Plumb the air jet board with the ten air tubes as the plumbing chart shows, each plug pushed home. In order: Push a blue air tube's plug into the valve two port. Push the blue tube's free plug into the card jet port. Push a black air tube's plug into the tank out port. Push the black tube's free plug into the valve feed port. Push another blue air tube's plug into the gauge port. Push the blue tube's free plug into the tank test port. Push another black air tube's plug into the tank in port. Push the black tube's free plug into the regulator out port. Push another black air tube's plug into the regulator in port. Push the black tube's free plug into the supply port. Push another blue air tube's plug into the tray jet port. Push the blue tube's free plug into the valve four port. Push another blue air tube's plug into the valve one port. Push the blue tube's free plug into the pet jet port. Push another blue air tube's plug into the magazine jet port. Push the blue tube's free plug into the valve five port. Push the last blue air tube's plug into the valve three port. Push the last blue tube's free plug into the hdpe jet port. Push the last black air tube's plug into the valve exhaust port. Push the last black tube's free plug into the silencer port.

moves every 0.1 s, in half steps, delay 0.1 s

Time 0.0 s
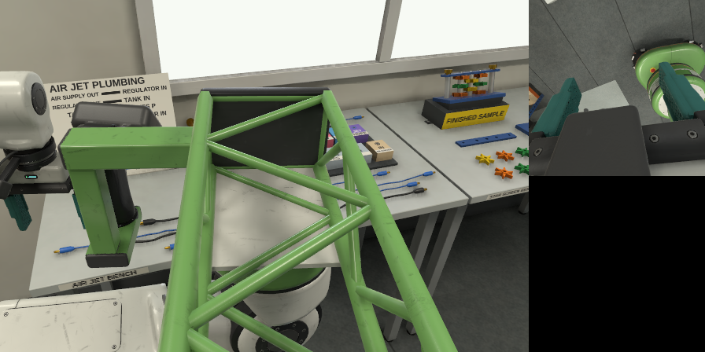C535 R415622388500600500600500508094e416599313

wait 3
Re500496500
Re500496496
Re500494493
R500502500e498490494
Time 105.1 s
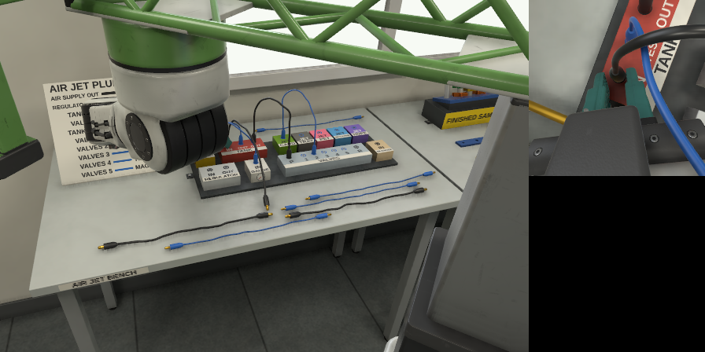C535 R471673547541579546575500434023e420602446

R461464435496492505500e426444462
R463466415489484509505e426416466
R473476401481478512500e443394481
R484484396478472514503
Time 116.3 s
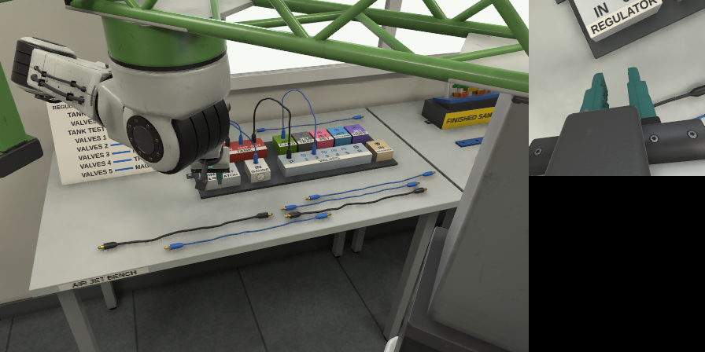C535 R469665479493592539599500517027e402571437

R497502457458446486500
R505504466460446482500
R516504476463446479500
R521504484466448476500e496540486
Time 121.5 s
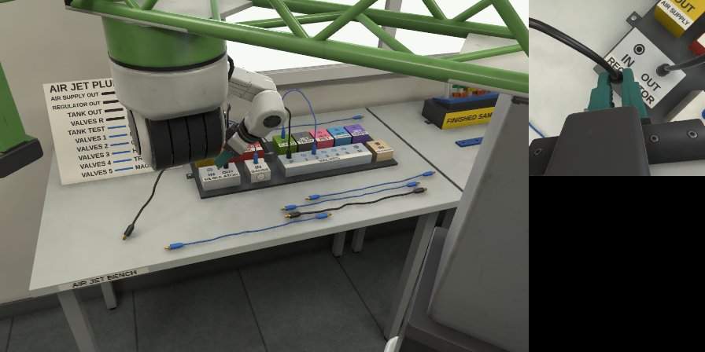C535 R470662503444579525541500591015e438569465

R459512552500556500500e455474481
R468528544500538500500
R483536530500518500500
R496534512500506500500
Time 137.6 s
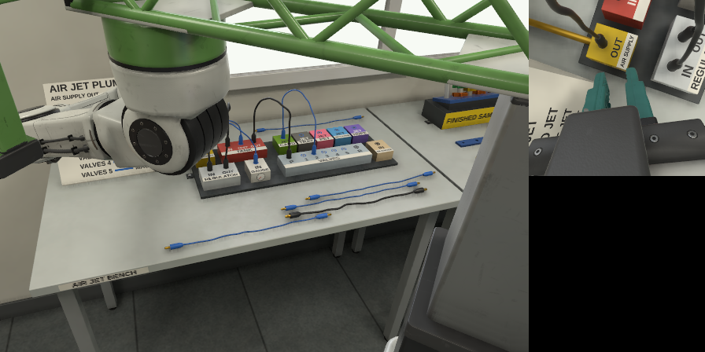C535 R445653522538583541572501431023e394592420

R500422422488512510500e466428469
R501430416488512510500
R500448406489512512500
R502470395489512512500e475448452
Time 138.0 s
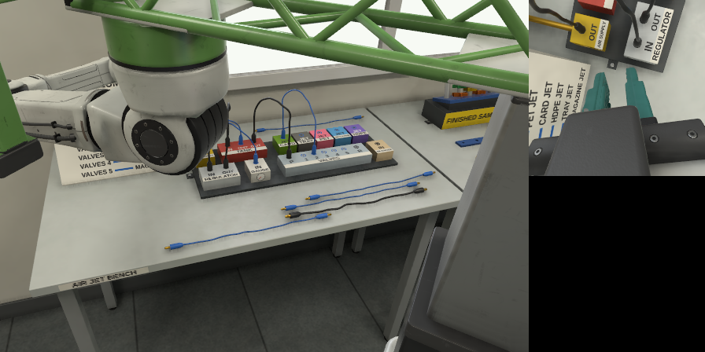C535 R445638505534589531567501426023e388578412

R525486401487512513500e485452472
R554494416487512513500
R580500440488512515500
R594504457488512515500e525466569
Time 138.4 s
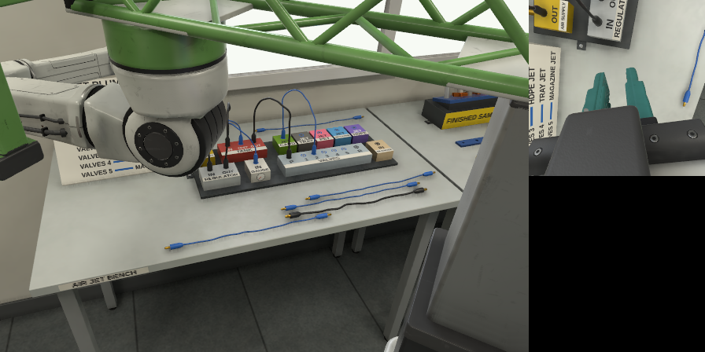C535 R452635486527594521560501420023e386570411

R603504473490510514500e538472590
R608502479490510511500e548476595
R610500483492510510500e560482599
R609500485493510511500e575482604
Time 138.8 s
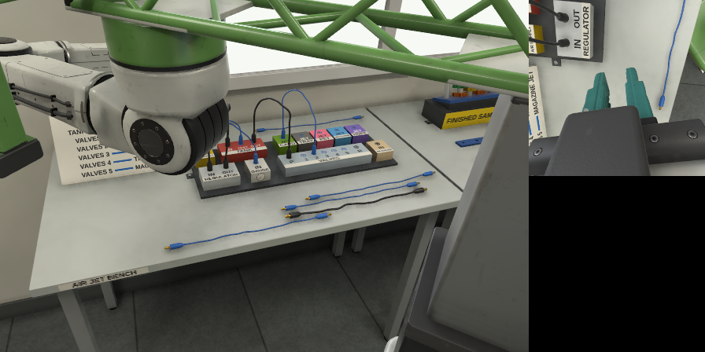C535 R473636481519597513554500416023e396564430

R599498487493508511500e575488592
R583496490494506509500e569488575
R551500491496504505500
R521498496
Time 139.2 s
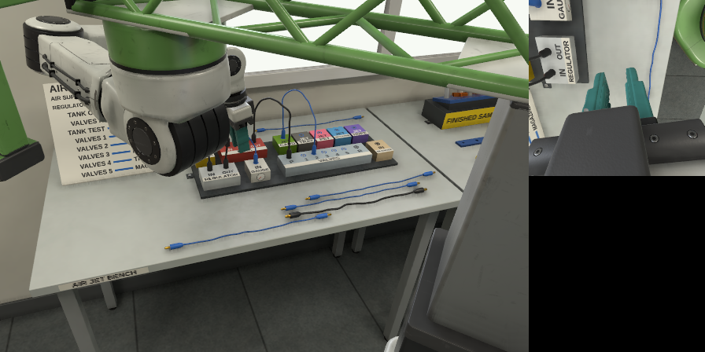C535 R493636478513599507550500413023e410562446

hold
hold
hold
R500496500e500496500
R500486500e500486500
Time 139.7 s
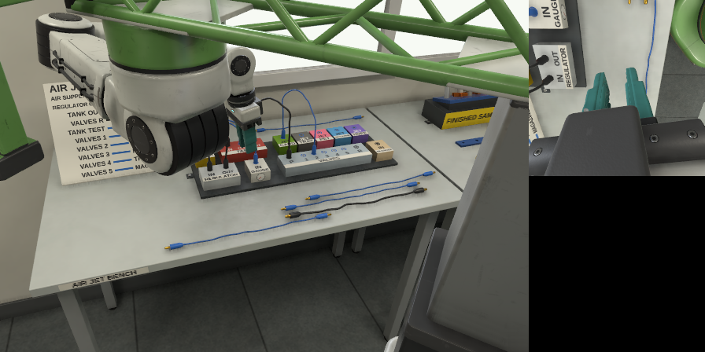C535 R494636478512599507549500413023e410562446

R500470500e500470500
R500454500e500458500
R500446500e500450500
R502450499e500452500
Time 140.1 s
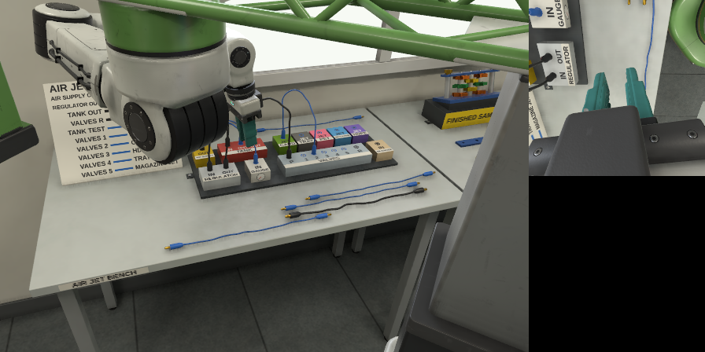C535 R494628478513599507549500413023e410554446

R502458499e501458502
R500472500e501468502
Re500484500
hold
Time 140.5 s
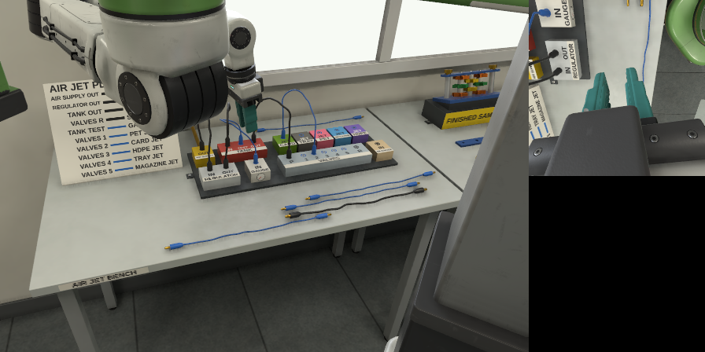C535 R494621478512599507549500413023e410547447

hold
hold
hold
hold
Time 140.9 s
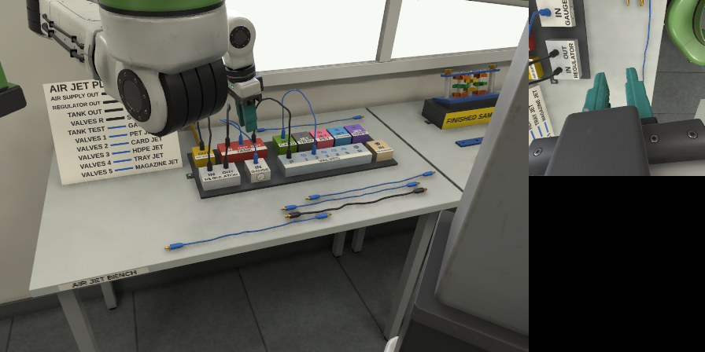C535 R494621478513599507549500413023e410547446

B499498499
B498495498
B497491496
B495486494
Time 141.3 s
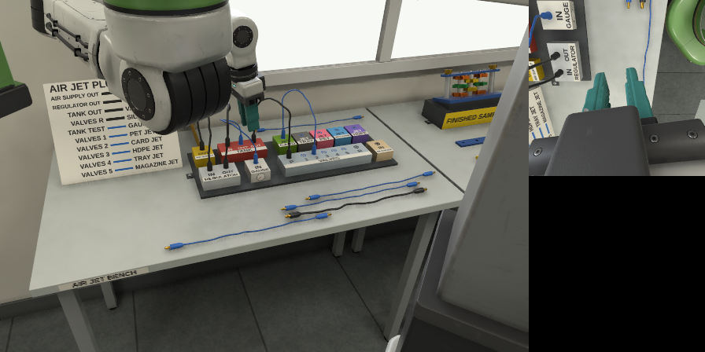C535 R496621480513599507549500413023e413547449

B493482492
B491478490
B489474488
B488470486
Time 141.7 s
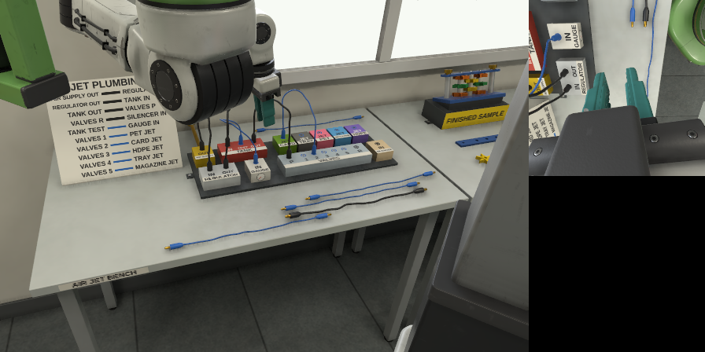C535 R509621488513599507546500411023e424547460

B487467485
B485464484
B484461482
B483458481
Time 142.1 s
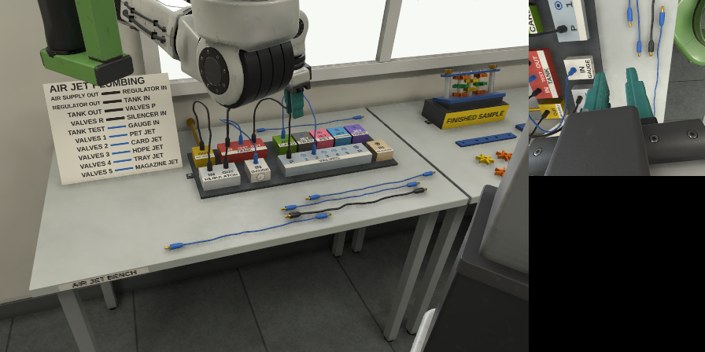C535 R529621501513599506542500409023e443547477

B482456480
B482455479
B481453479
B480452478
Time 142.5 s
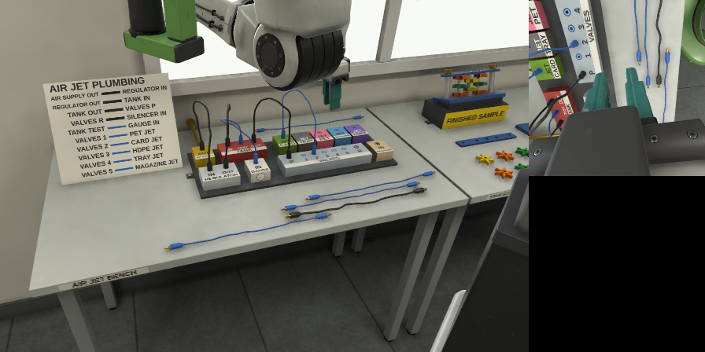C535 R555621516514599505536500407023e468547497

B480451478
B480451478
B480451478
B481452478
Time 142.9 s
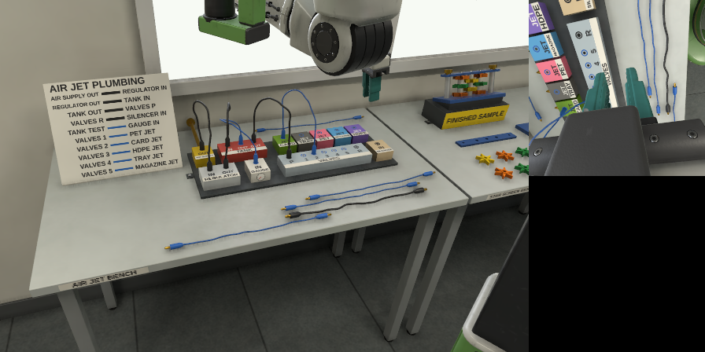C535 R586621530514599504529500404023e497547517

B481453478
B481454479
B482456480
B483458481
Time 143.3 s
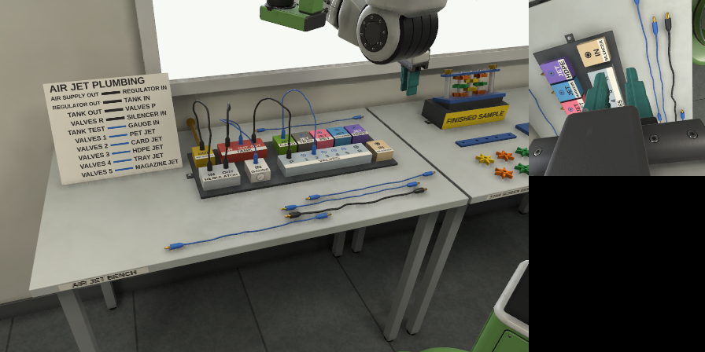C535 R614621541514599503523500403023e525547534

B484461482
B485463483
B487466485
B488470486
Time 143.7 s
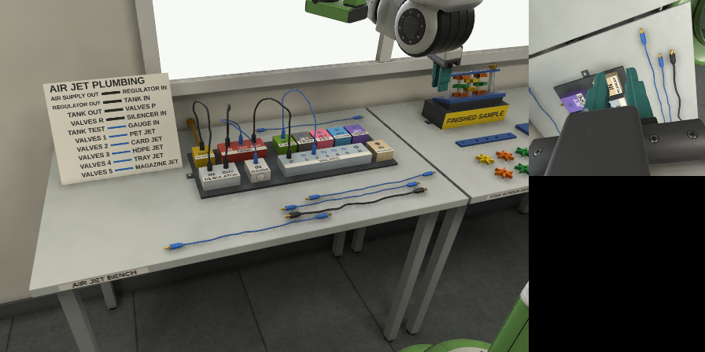C535 R638621549514599503518500402023e549547546

B489474488
B491477490
B493481491
B494486493
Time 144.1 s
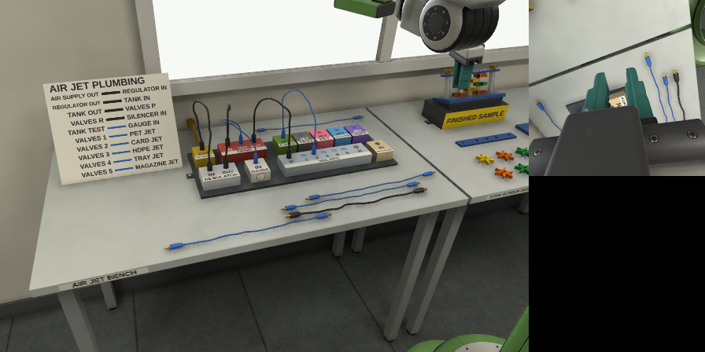C535 R653621553514599502515500401023e564547553

B496490496
B498494498
R500500500
hold
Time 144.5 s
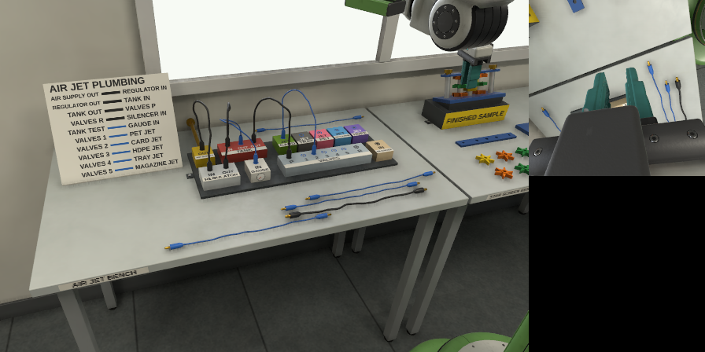C535 R657621554514599502514500401023e568547555

hold
hold
R472502508499500503500
R441508519
R410518526500502504500
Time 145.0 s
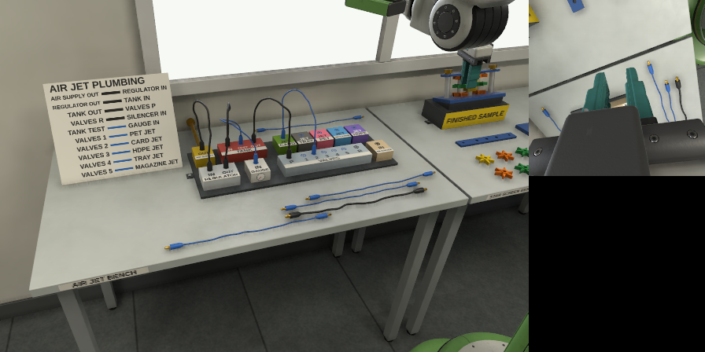C535 R654622555513599502514500401023e563547553

R398528529499502506500e418506457
R393530530499502506500e426500454
R393526530500502507500
R393520530499502510500
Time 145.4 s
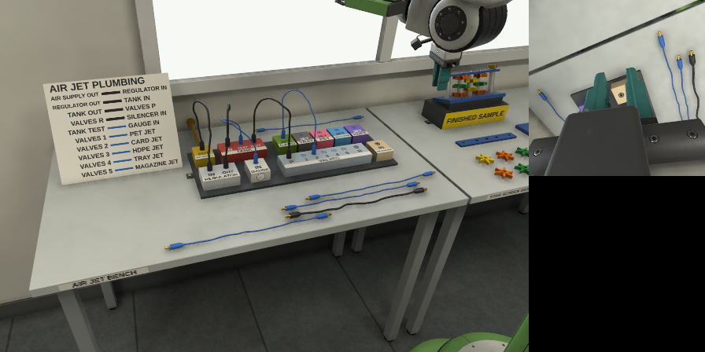C535 R632627561510600501512500401023e546548543

R390518532499502513500
R388516536500504514500e455484460
R386514537498504515505e462482462
R385512532499504517500e470482467
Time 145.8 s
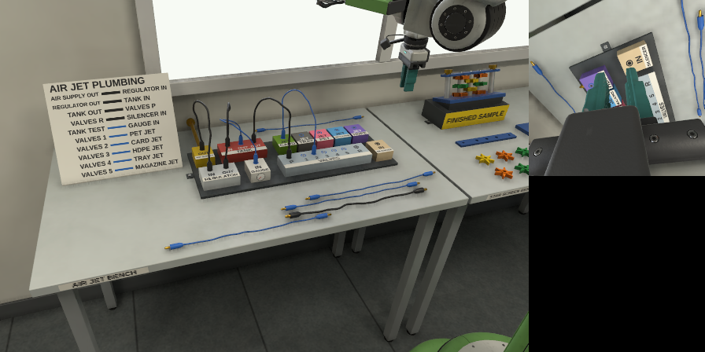C535 R609631568501600500510500401023e536546534

R383510529498504520500e470482467
R383506529499506522500e480480475
R384504530499506524503e485478481
R386506529500506526500e491478486
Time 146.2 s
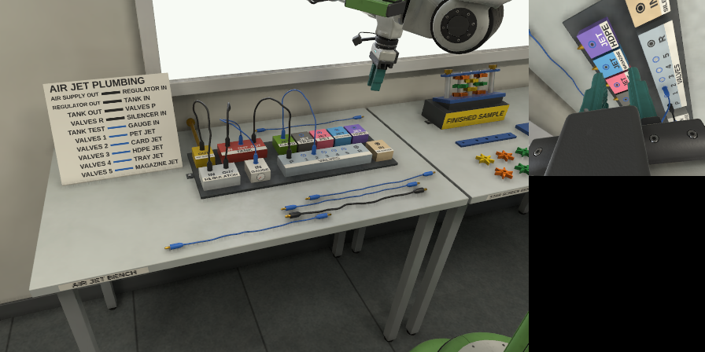C535 R584633574487599499506500400028e531542528

R388510528500506526500e494486490
R388518528500506526500e497494495
R391528529500508526500e501502502
R393540530500508526500e504512507
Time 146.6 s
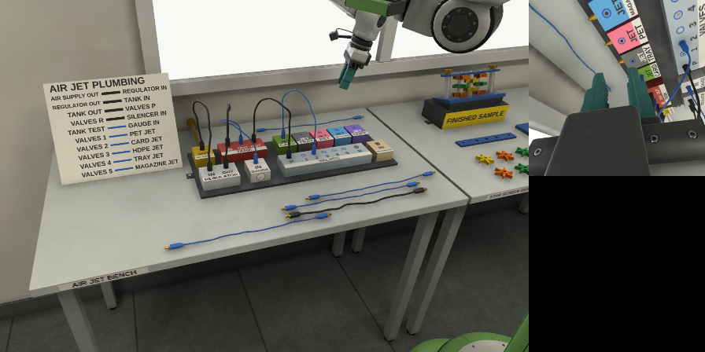C535 R560636580469595500502500400026e530541527

R397546527502506525500
R401552523502506525500
R402558521502506525505
R409566524502506525500
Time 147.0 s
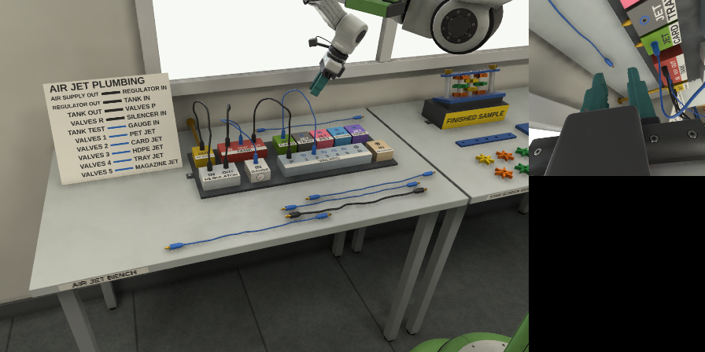C535 R538646585452588501497500400026e531547528

R416572527503508524503
R420576527503508524500e513580509
R420580522502506522500e508596497
R420582520504506521500e513596494
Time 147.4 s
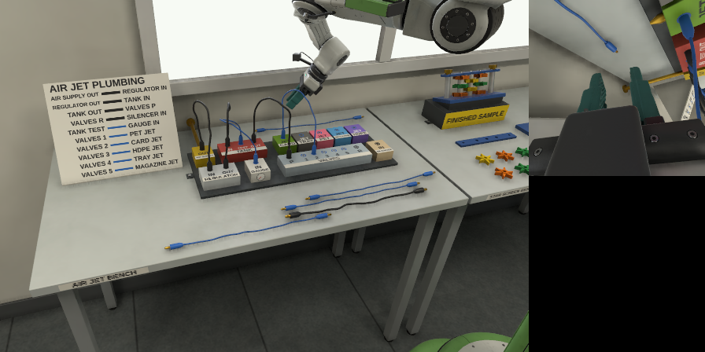C535 R520661590438578504492500400030e533563530

R424580518504506521500e519596493
R436568515503506517500
R455562507502504511500
R477534505
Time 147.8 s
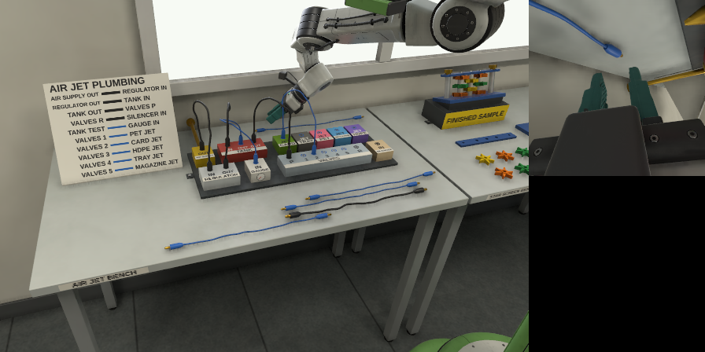C535 R504677593429570508489499401029e538580530

R494512502
hold
R503500501
hold
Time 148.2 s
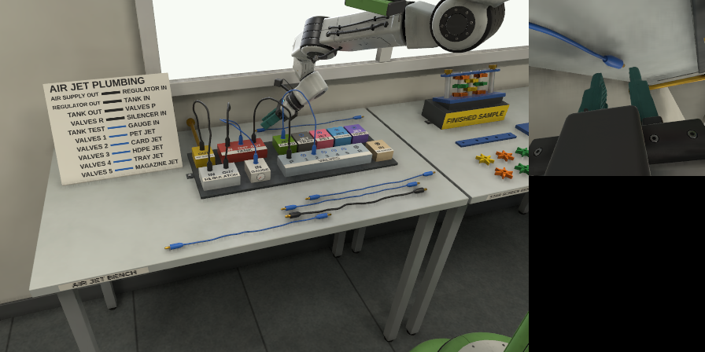C535 R502680593428569508488500401029e539581530

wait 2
R504500502
hold
R503500501
hold
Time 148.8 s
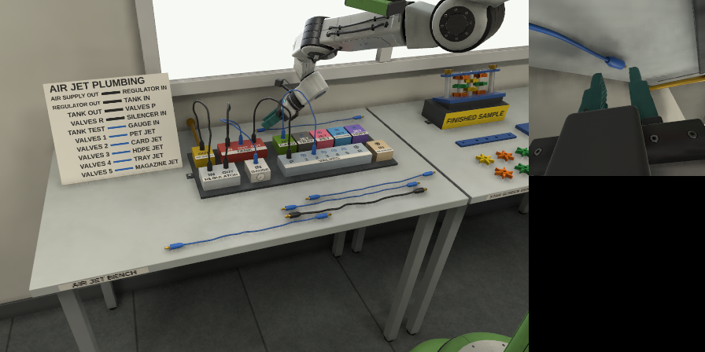C535 R503680594428569509488500401029e539581530

hold
R490508504501498502503
R482518505501496502500
R480522506
R482520505
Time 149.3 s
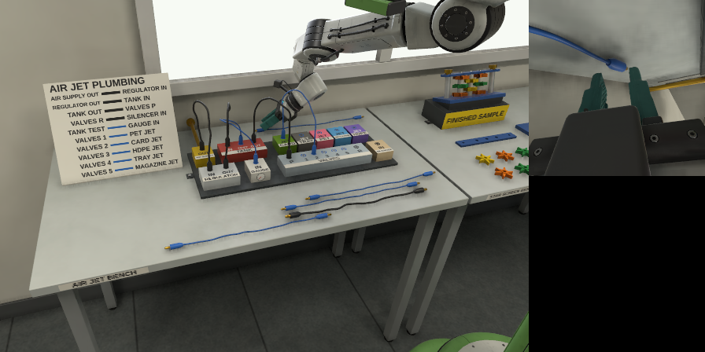C535 R500683594427568507490500400029e542585531

R490512504500500500503
R498504501500500500468
hold
hold
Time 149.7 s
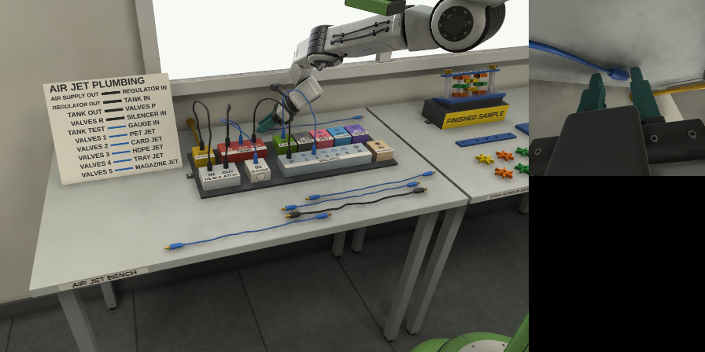C535 R499685595427568507490500400032e543587532

hold
hold
hold
R502494499
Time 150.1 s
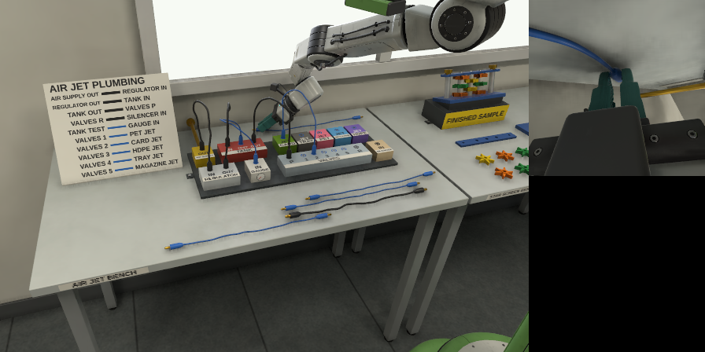C535 R499685595427568507490500400013e543587532

R507470496501494497500
R516440492500486493500
R530416488500476488500
R543406485499468484500e469434496
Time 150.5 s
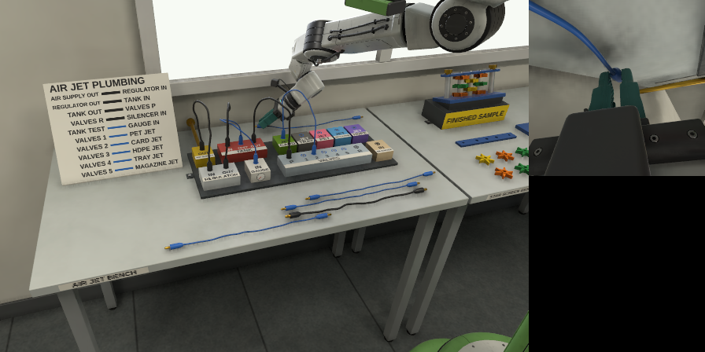C535 R501677594429571503497501400013e538579530

R549404483501460478500e475436497
R549408481503452475500e479448497
R551426480506446472500
R551444480509442473500
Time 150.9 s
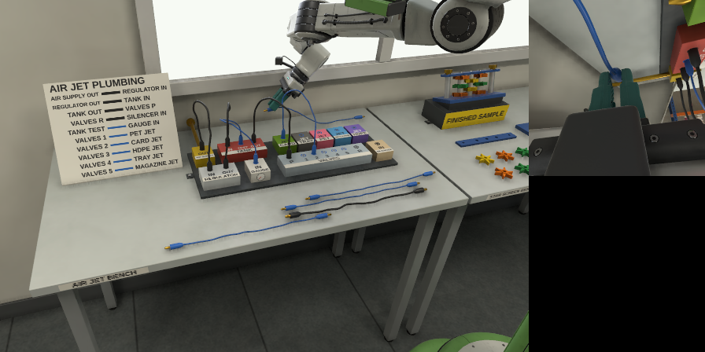C535 R511658590443581485527501404013e533568528

R548458482511442472500
R543466482513442473500
R540474482517442475500e476500470
R537478484519442478500
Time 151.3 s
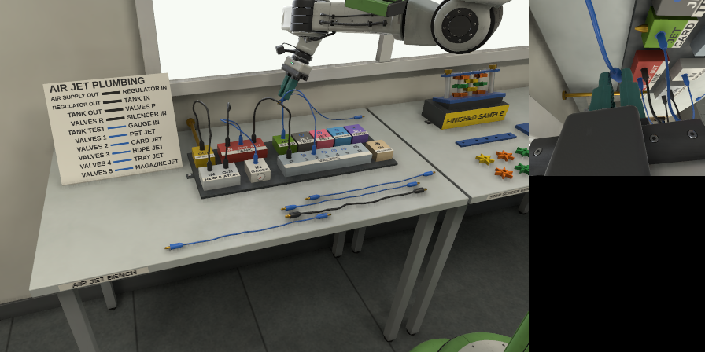C535 R521649587469592475564501423013e529567524

R534482483523442481500
R533488481524442482500
R531490478525442484500
R530492476527442487500e465518425
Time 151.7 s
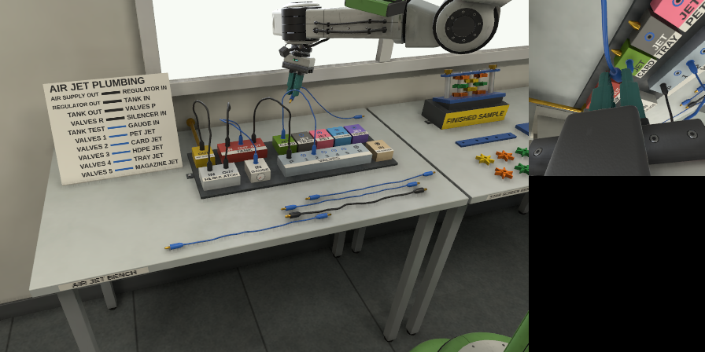C535 R528646583490598483590501456013e522571512

R531494474530442491500e467518422
R532496475529442493500e472520423
R532498475528442496500
R532502472531442500500
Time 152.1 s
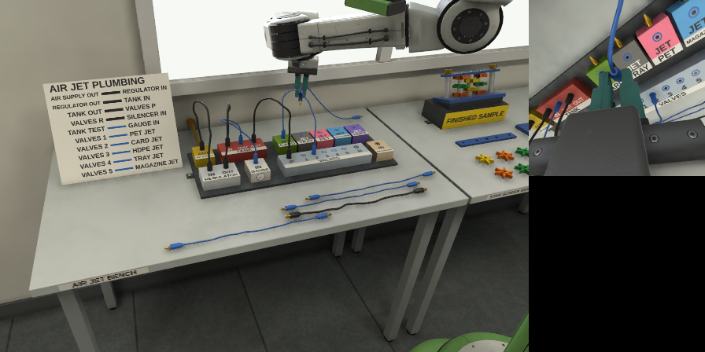C535 R534645578499600502600501497013e516575495

R533504474531442504500
R532506475528444506500
R530506476527444509500
R530506476526442512500
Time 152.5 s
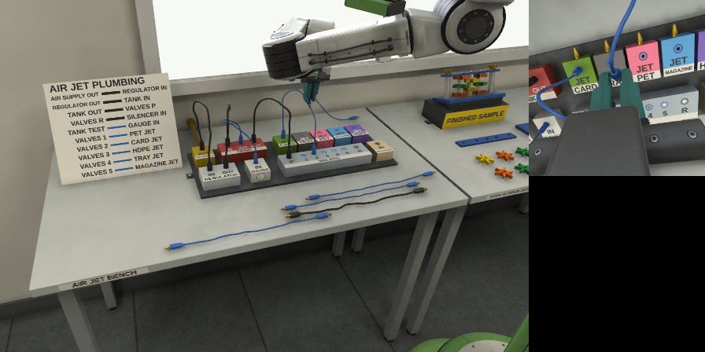C535 R541646573491597522593500538013e515582483

R531510478525442517500
R529518482522442519500e519542514
R525526487521442522500e526548531
R519532488519442523500e536554541
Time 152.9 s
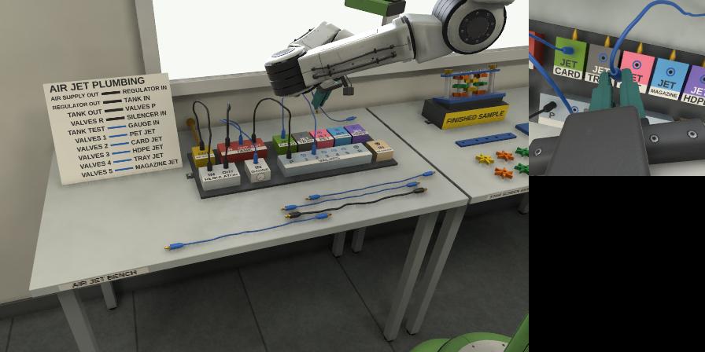C535 R547649569468590530569501572013e519591484

R509538492516440525500e543558549
R497546495514442526500e548558553
R476556503511450524500e545550545
R456562509506460520500e536538531
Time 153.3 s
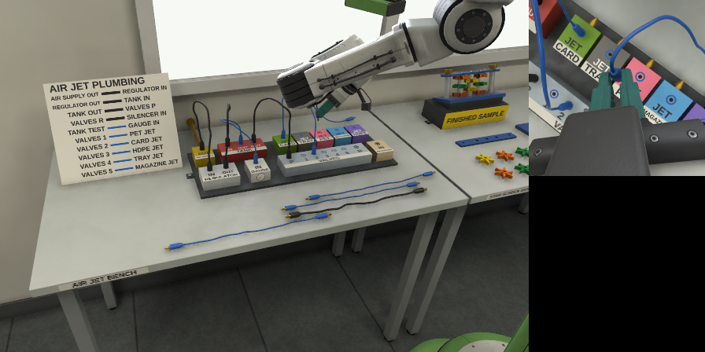C535 R548657568442578521534500594013e528602494

R446552513503476512500e520520513
R451536512
R468518506
R488506500500500500500
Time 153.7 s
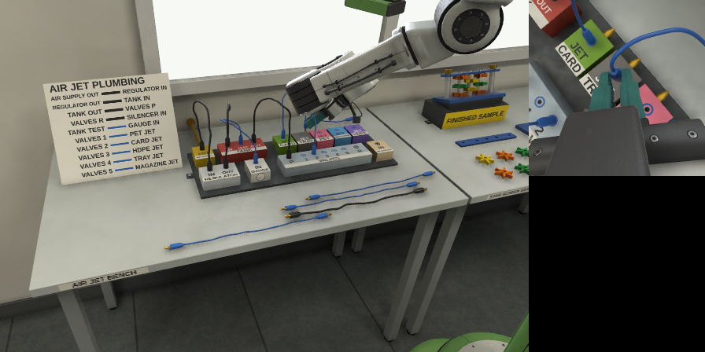C535 R537667570433573513519500598013e530605495

hold
hold
hold
hold
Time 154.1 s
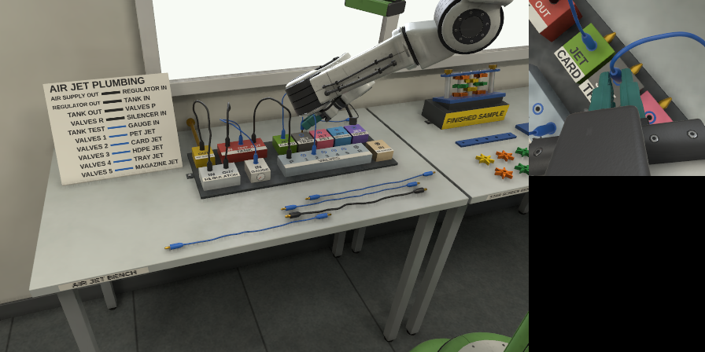C535 R537667570433573513519500598013e530605494

R500498500
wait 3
R497500499498500501500
R496504498494500502500
R496506498494500502500
R497508499
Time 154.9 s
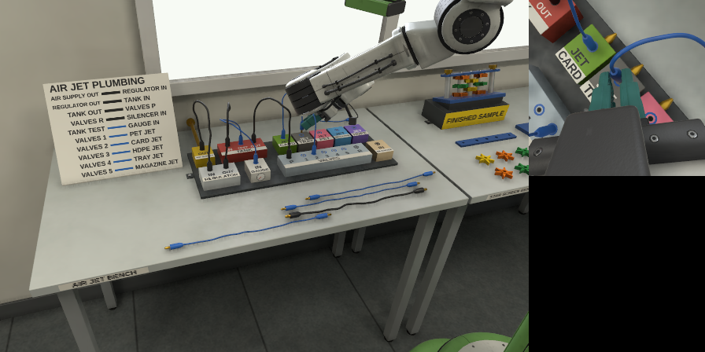C535 R536668570433573511519503598013e530605495

R499510498
R500510500
R500512500
R500512500
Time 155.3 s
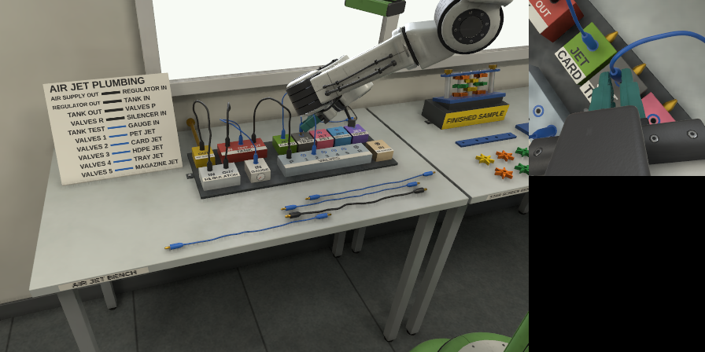C535 R536670570433573511519503598013e531606495

R502516499
R502520499
R502522499
R499514498
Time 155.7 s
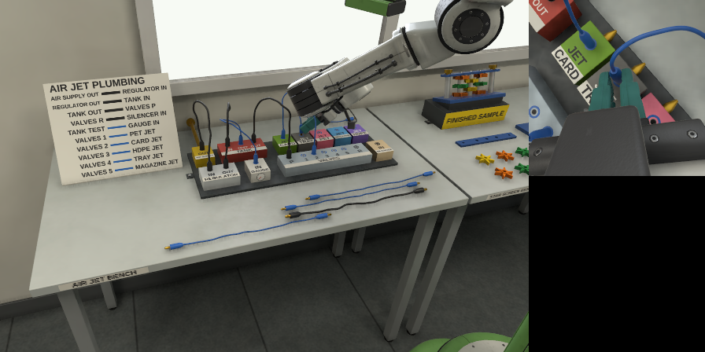C535 R536672570432573511519503598013e532607495

R500516500
R500518500
R502520499
R501520497
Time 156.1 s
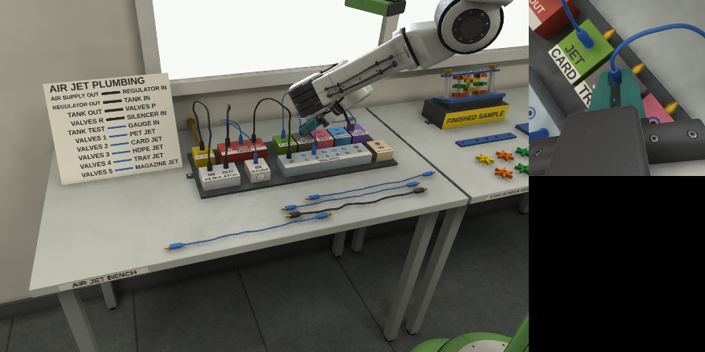C535 R536673570432572511519503598014e532607496

R500500500500500500500
R500498500499500498500
hold
hold
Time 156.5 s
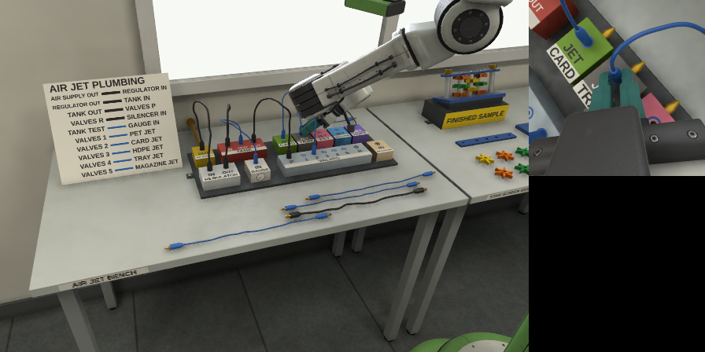C535 R536674570432572511519503598013e532608495

hold
hold
R499498498499500498500
R501498497
hold
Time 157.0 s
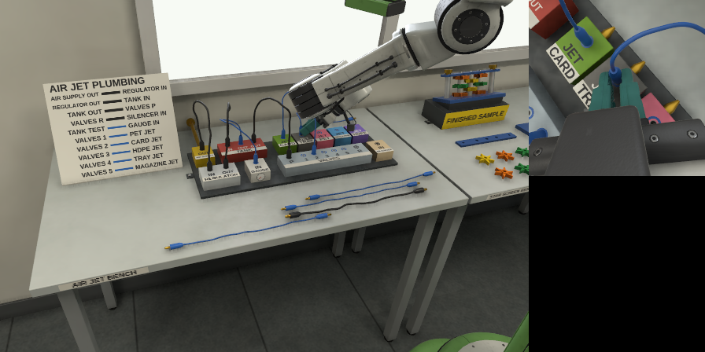C535 R536674570433573511519503598013e532608495

hold
R501498497498500501514
R501498497498500501507
hold
hold
